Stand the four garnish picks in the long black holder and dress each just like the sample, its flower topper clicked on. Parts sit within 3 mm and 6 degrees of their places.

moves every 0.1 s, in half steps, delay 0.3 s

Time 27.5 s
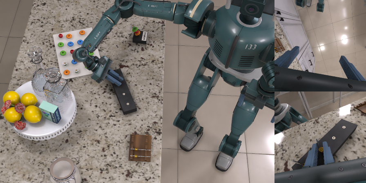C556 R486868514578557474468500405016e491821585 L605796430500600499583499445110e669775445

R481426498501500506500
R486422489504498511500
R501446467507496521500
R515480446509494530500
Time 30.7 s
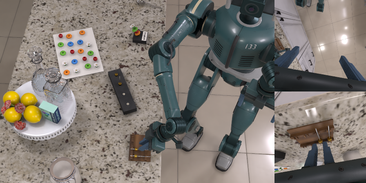C556 R507870435443582504493500400016e528805505 L605796430500600499583499445110e669775445

R496536499
R498532499
R500522500
R500514500
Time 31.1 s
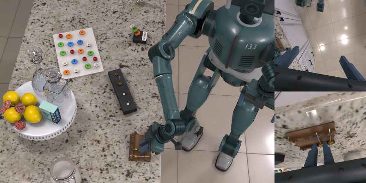C556 R507873435443582504493500400016e527806505 L605796430500600499583499445110e669775445

hold
hold
R500500500500500500484
hold
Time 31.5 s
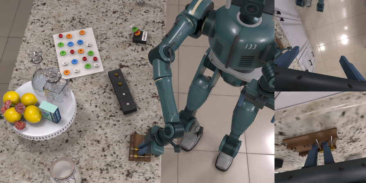C556 R507878435443582504493500400016e528809504 L605796430500600499583499445110e669775445

hold
hold
R500498500
R501488498
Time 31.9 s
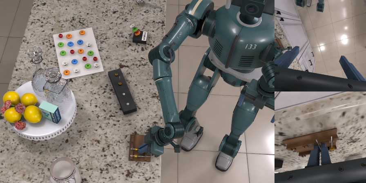C556 R507878435443582504493500400003e528809504 L605796430500600499583499445110e669775445

R501476498
R500466500
R502462501
R500468500
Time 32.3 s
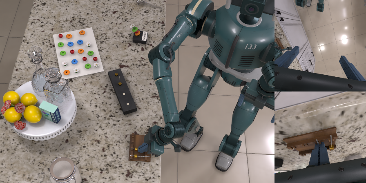C556 R507876435443582504493500400002e528809504 L605796430500600499583499445110e669775445

R500478500
hold
hold
hold
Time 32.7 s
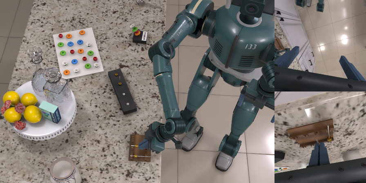C556 R507869435443582504493500400002e527805505 L605796430500600499583499445110e669775445

R497488513499500492500
R493476528499502482500
R487462541497504472500
R488458550498506465500
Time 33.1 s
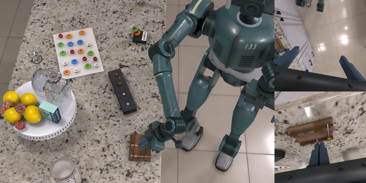C556 R507868435443582504493500400002e528804505 L605796430500600499583499445110e669775445

R487458554497506462500
R487464554497506462500
R487470554496506463500e452486564
R489478555496506463500
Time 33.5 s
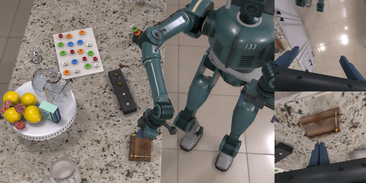C556 R504860444463593504490500401002e517798515 L605796430500600499583499445110e669775445

R489482555496506463500
R487486554496506463500
R486490553496506463500
R486496553495506465500
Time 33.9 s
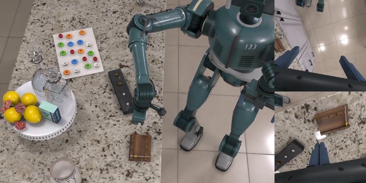C556 R502854456489599501485500401002e506795530 L605796430500600499583499445110e669775445

R486500553493506464500
R487500551493506464500
R486500553493506464500
R486502553493506464500
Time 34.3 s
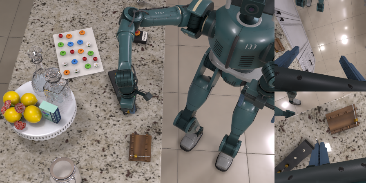C556 R499852468516599497481500402002e497799543 L605796430500600499583499445110e669775445

R486502553493506464500
R486502553493506464500
R486502553490506464500
R486504553490506464500
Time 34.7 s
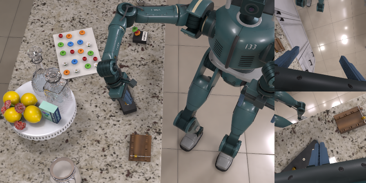C556 R496852479542590490476500403002e492806557 L605796430500600499583499445110e669775445

R484504552491506467500
R488504550492506468500
R492508542491504473500
R495514532492502478500
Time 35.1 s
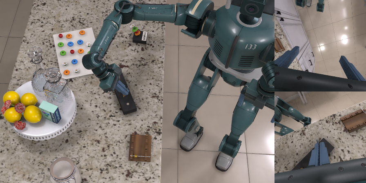C556 R492852491563575481472500404002e490813568 L605796430500600499583499445110e669775445

R497524523495502483500
R496530517497502488500e501510508
R500534510
R500530503
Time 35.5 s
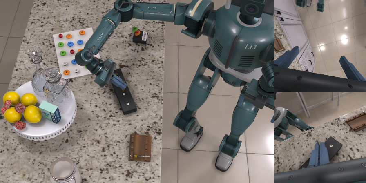C556 R490855499576560475469499405002e490818576 L605796430500600499583499445110e669775445

R502518501
hold
R500500500
hold
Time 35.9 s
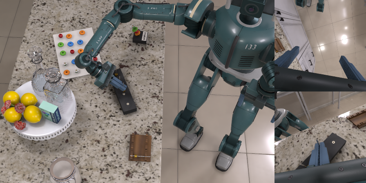C556 R490861501578557474468500405002e490820578 L605796430500600499583499445110e669775445

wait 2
R499502502
R499504502
R499508502
R499510502
R500510500
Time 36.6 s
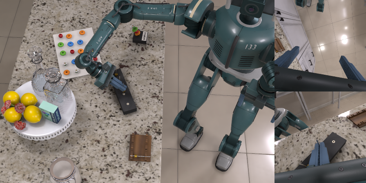C556 R490862501578557474468500405002e490820578 L605796430500600499583499445110e669775445

R500506500
hold
hold
R500508500
